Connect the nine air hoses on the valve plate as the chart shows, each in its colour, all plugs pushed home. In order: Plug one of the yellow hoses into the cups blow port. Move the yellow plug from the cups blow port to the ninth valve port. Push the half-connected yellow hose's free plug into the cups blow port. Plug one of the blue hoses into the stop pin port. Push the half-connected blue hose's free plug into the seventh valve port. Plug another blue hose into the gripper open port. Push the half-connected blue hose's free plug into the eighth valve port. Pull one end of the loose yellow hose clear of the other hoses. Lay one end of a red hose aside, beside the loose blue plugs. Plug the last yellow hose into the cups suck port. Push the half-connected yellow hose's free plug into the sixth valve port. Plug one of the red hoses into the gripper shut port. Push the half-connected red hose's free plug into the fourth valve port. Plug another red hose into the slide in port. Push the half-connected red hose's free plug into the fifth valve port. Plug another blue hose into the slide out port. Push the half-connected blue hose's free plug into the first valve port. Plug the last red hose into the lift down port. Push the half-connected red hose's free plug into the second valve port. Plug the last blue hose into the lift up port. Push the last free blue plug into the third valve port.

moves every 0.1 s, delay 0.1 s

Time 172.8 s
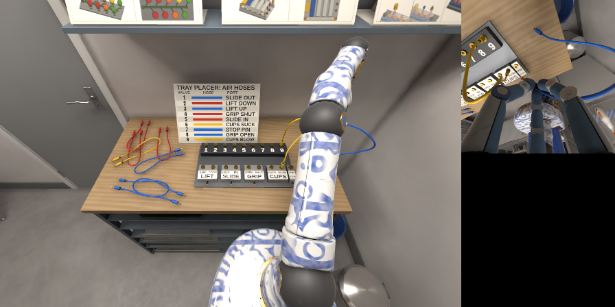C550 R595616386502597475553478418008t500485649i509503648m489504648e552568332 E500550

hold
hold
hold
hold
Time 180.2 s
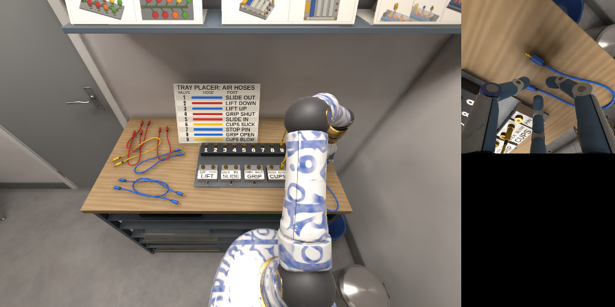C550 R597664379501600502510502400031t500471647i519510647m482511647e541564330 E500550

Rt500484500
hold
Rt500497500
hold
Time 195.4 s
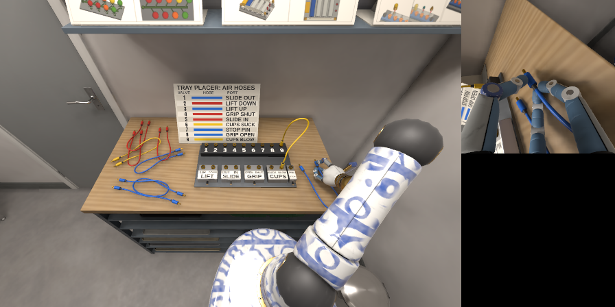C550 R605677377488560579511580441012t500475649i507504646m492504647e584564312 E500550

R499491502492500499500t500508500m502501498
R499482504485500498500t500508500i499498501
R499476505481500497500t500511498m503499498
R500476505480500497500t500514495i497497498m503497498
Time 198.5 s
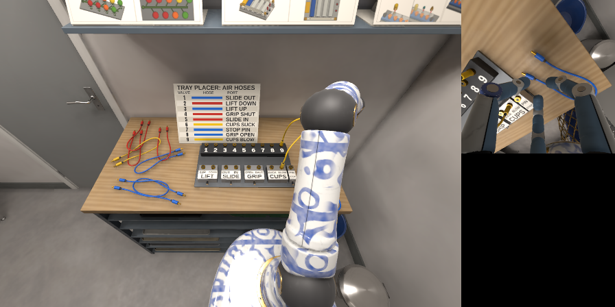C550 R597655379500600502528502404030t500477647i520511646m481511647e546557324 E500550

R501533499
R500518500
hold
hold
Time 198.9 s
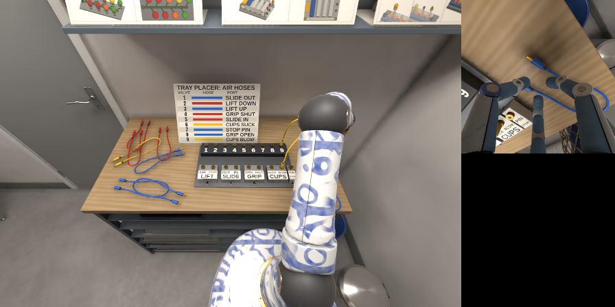C550 R597665379499600502528502404030t500477647i520511646m481511647e548561327 E500550

hold
Rt500479500i495497500m504497500
hold
Rt500478500
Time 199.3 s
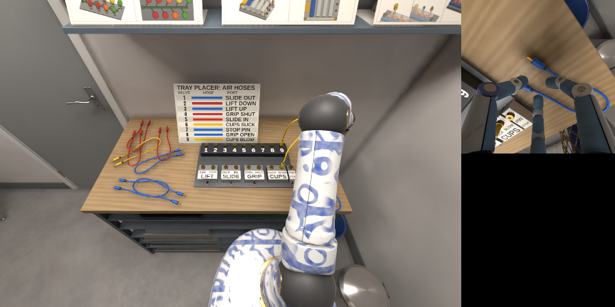C550 R597665379500600502528502404036t500462647i517510647m483510647e548561327 E500550

Rm502499500
hold
hold
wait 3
R508507499500504499500
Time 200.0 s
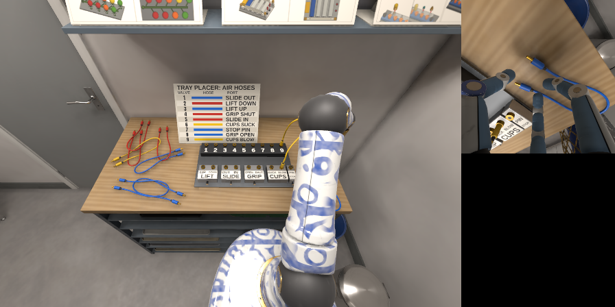C550 R597665379500600502528502404040t500452647i515509646m485509647e548561327 E500550

R516514498500507499500
R516521498500505500500
R509522498500502500500
R504515499500501500500
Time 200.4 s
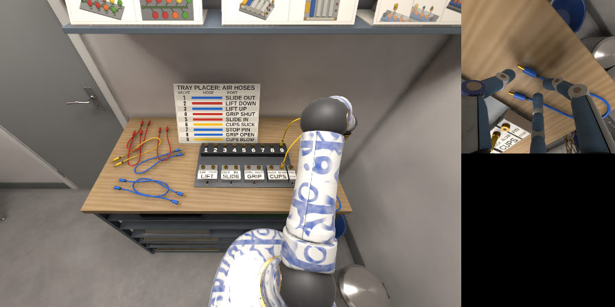C550 R603671378500600502521502402040t500452647i515508646m485509647e551566330 E500550

hold
hold
hold
R499503499500499500500
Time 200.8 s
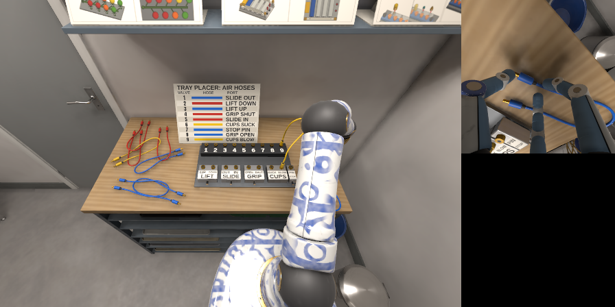C550 R603674378500600502521502402040t500452647i515508646m485509647e552566331 E500550

R499507499501498500500
R499509499501497500500
R499507500
R499505500t500500499
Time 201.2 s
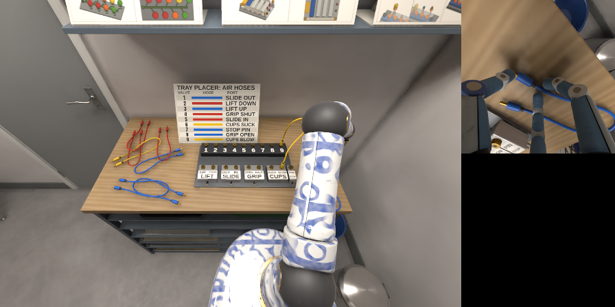C550 R603677378500600503524503403040t500451647i515508646m485509647e552567331 E500550

R500502500
Rt500502499
hold
Rt500503500
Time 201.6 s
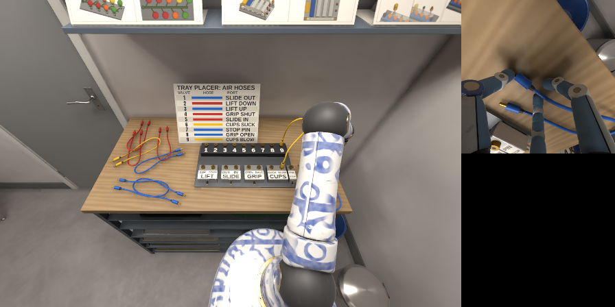C550 R603677378500600503524503403040t500451646i515508646m485509647e553567331 E500550

Rt500503501
Rt500503502
Rt500502502
hold
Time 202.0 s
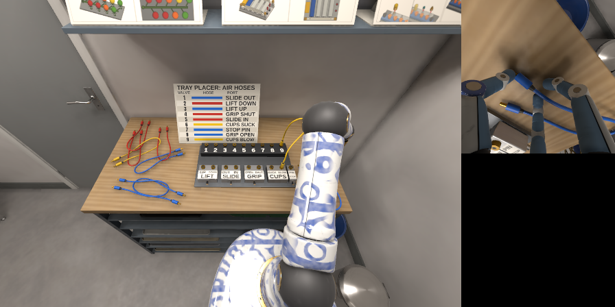C550 R603677378500600503524503403039t500452647i515508646m485509647e553567331 E500550

Rt500501500i497498500m503498500
Rt500500499
Rt500499498i497498500m503498500
Rt500498497i497498500m503498500
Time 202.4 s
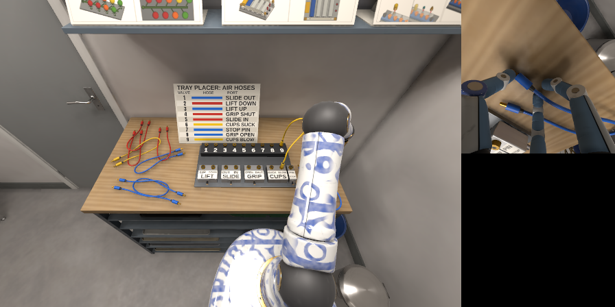C550 R603677378500600503524503403036t500452647i512507647m487507647e553567331 E500550

Ri497498500m503498500
Rt500498499i497498500m503498500
Rt500499501i497498500m503498500
R500499500t500500502i497499500m503499500
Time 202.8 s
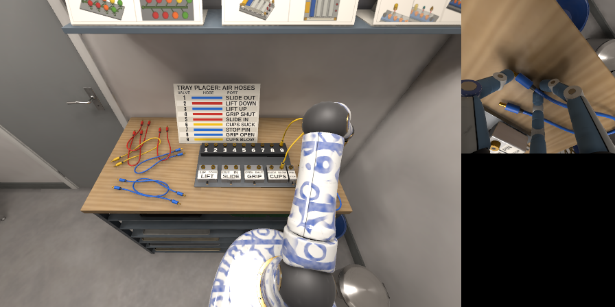C550 R603677378500600503524503403032t500450645i509505647m490505647e553567331 E500550

Rm504498499
Rm505498499
Rt500500501m503499499
hold
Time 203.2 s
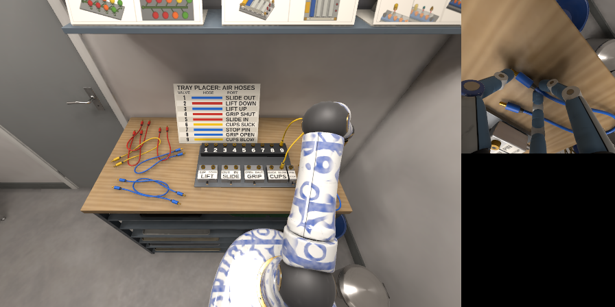C550 R603677378500600503524503403031t500450647i509505647m491505648e553567331 E500550

hold
Rm502499499
hold
Ri503502500m497502500
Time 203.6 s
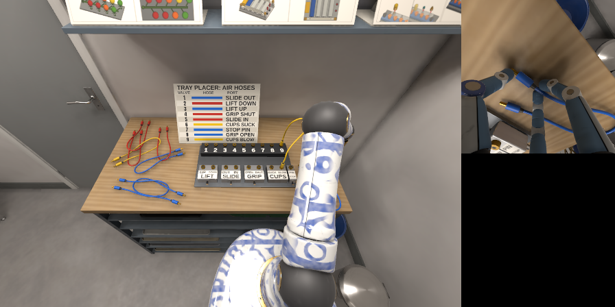C550 R603677378500600503524503403031t500450647i509505647m491505648e553567331 E500550

hold
Rt500500501i503502500m497502500
Ri503502500m497502500
Ri503502500m497502500
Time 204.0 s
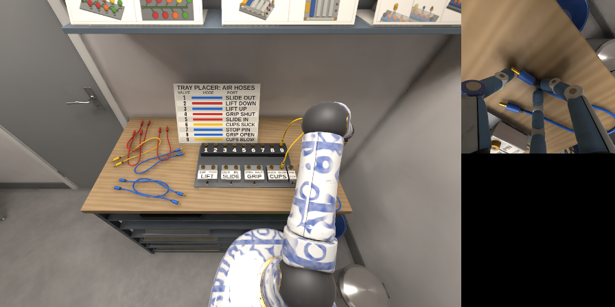C550 R603677378500600503524503403036t500450648i512507647m488507648e552567331 E500550

Ri503502500m497502500
Ri503502500m497502500
Ri503502500m497502500
Ri503502500m497502500
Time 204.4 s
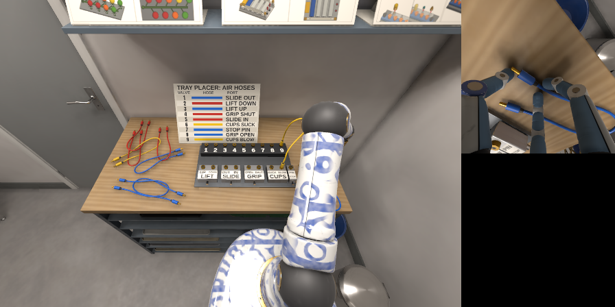C550 R603677378500600503524503403041t500450648i516509647m485509648e552567331 E500550

Rm497502500
Ri502501499m498501499
Ri501501499
hold
R500499500
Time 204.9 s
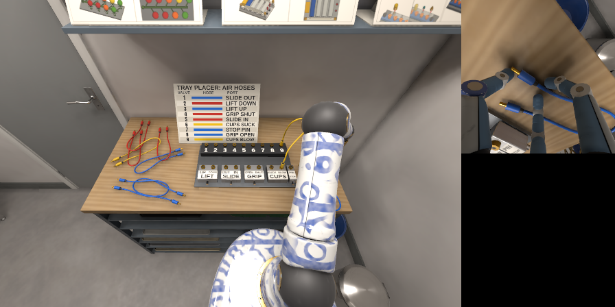C550 R603677378500600503524503403045t500450648i518510646m482510647e552567331 E500550

R500492500
R500484499
R500486499
R500493500
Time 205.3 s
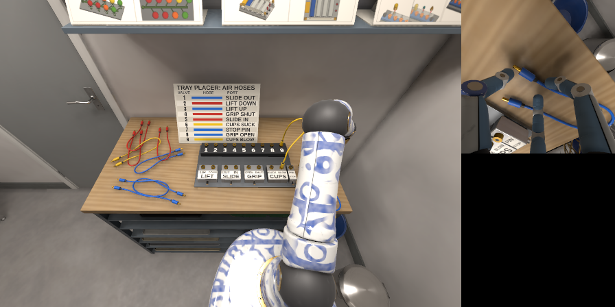C550 R603672378500600503524503403046t500450648i518510646m482510647e552565330 E500550

hold
hold
R489486500499500499500t500499498i502501500m498501500
R479474501t500505498
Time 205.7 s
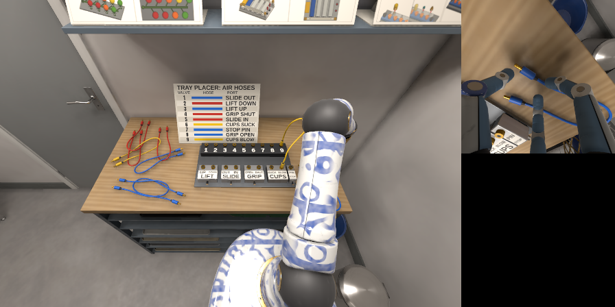C550 R601670378500600502524502403046t500450648i519511646m482511647e550564329 E500550

R482479500t500510499
Rt500512500
Rt500512500
Rt500512500
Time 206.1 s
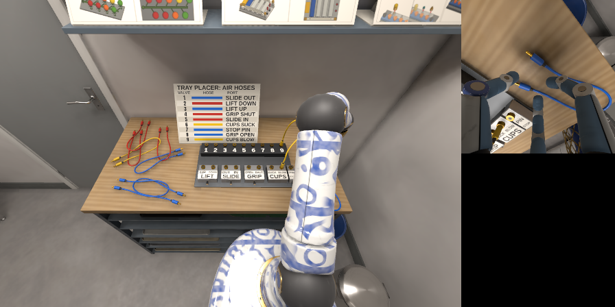C550 R597665378501600502524502403040t500461647i520511646m480511647e546560327 E500550

R500499500t500512500
Rt500512500
Rt500504498i493496497m506496497
Rt500513494i480489490m519489490
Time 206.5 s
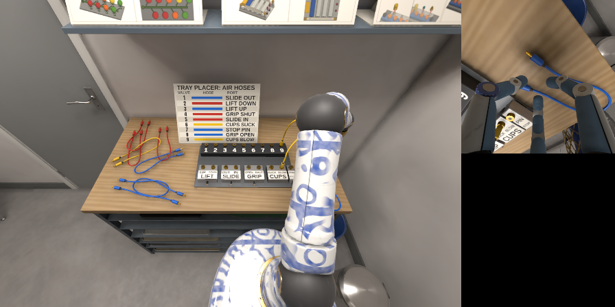C550 R597665378501600502524502403030t500475646i519511646m481511646e546560327 E500550

Rt500478500i496498500m504498500
Rt500475502i501501503
hold
hold
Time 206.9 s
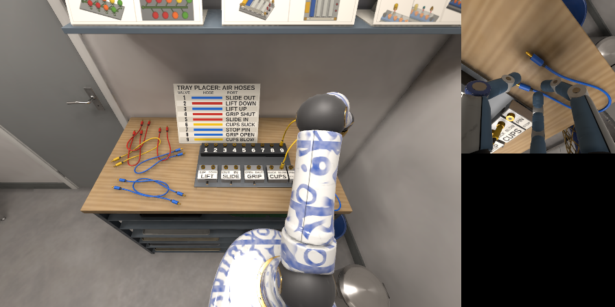C550 R597665378501600502524502403036t500454647i514508646m486508646e546560327 E500550

hold
hold
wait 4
R509506500500505500500
R517512500500510500500
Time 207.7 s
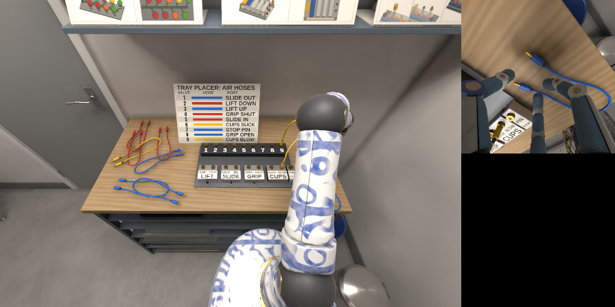C550 R598666378501600502521502402040t500451647i515509647m485509646e547561328 E500550

R517519500500509500500
R511522500500505500500
R505516500
R502506500500501500500
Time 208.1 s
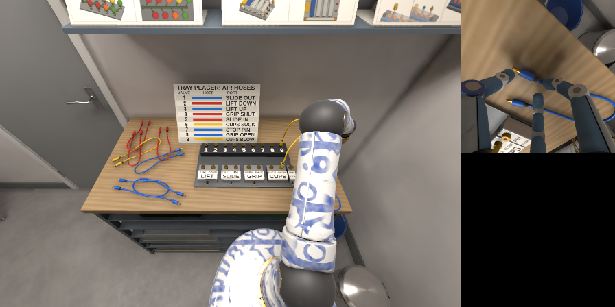C550 R603673378501600501513501401040t500451647i515509647m485509646e551567331 E500550

hold
hold
R500500500
R500504501501499500500
R499509501
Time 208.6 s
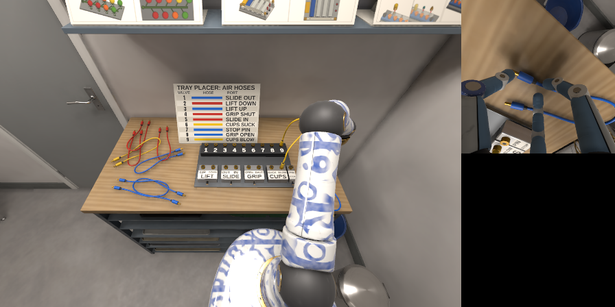C550 R604674378501600502512502401040t500451647i515509647m485509646e551567332 E500550

R499509501
R500506500
Rt500501500
hold
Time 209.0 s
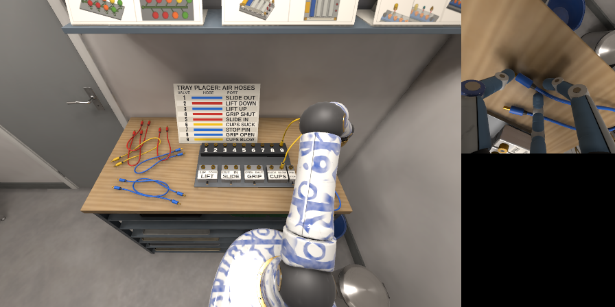C550 R603677378501600503513502401040t500450647i515509647m485509646e552568332 E500550

R500500500t500503500
Rt500504500
Rt500504500
Rt500504500
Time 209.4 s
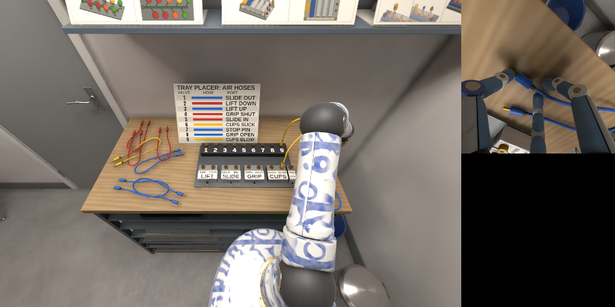C550 R603677378501600503513503401039t500452647i515509647m485509646e552568332 E500550

Rt500503500
Rt500502500
Rt500500499i497498500m503498500
Rt500499499
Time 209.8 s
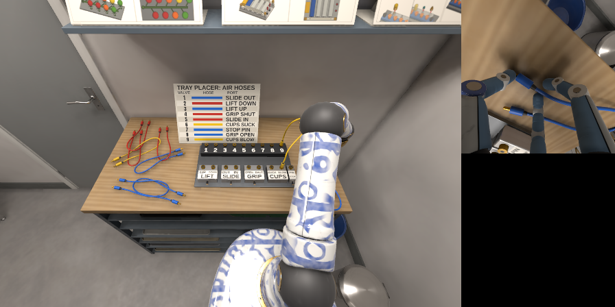C550 R603677378501600503513503401038t500453647i515509647m485509646e552568332 E500550

Rt500497500
Rt500497501i497498500m503498500
Ri497498500m503498500
Rt500498502i497498500m503498500
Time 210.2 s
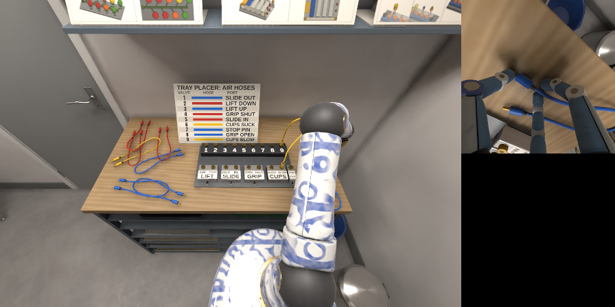C550 R603677378501600503513502401035t500450646i511507647m488507646e552568332 E500550

Rt500500501i497498500m503498500
Rt500502501i497498500m503498500
Rt500504500
Rt500505499
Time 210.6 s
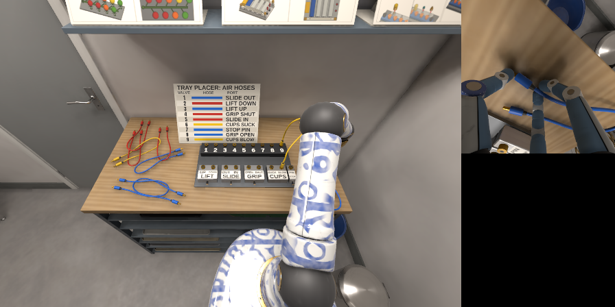C550 R603677378501600503513503401030t500450648i508505647m492505646e552568332 E500550

Rt500503498
Rt500501498
R500500499500500500500
Rt500500499
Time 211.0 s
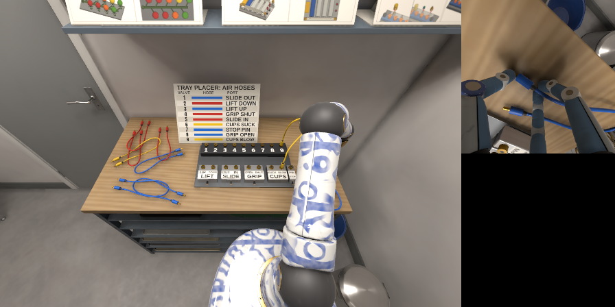C550 R603677378501600503513502401028t500452646i508504647m492504647e552568332 E500550

Rt500500501
hold
Rt500500502
Rt500500502
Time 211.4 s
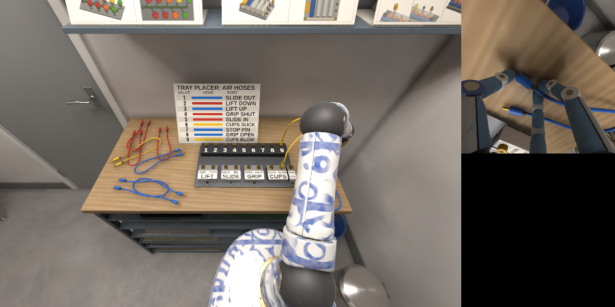C550 R603677378501600503513503401028t500452646i508504647m492504647e552568332 E500550

R500499500504498501500
R500499499512493503500
R500498497520491504500t500500499
R501498496524493505500
